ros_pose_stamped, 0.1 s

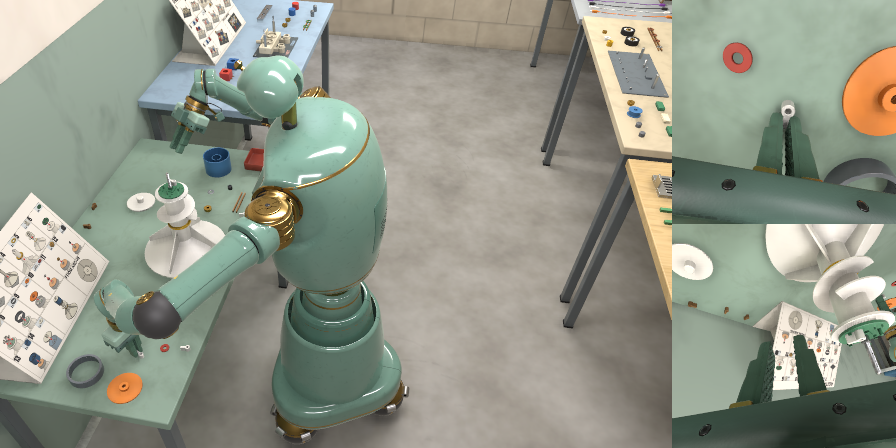R 496 -144 1009, 37 53 -76, -82 57 0, 20. L 449 382 738, 0 1 -100, 35 94 0, 5. Base. Camera -220 1119 1992, 13 -72 -69, -98 -19 0
right_pose: {position: {x: 0.4956, y: -0.1439, z: 1.0094}, orientation: {x: -0.436, y: 0.832, z: 0.160, w: 0.304}}
right_gripper: {position: 0.0204}
left_pose: {position: {x: 0.4486, y: 0.3820, z: 0.7378}, orientation: {x: -0.179, y: -0.984, z: -0.002, w: 0.001}}
left_gripper: {position: 0.0051}
base: {forward: 0.0000, left: 0.0000, turn_left: 0.000}

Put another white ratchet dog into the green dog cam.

right_pose: {position: {x: 0.4957, y: -0.1440, z: 1.0093}, orientation: {x: -0.436, y: 0.832, z: 0.160, w: 0.304}}
left_pose: {position: {x: 0.4490, y: 0.3821, z: 0.7543}, orientation: {x: -0.188, y: -0.982, z: -0.002, w: 0.001}}
left_gripper: {position: 0.0045}
base: {forward: 0.0001, left: 0.0000, turn_left: 0.000}
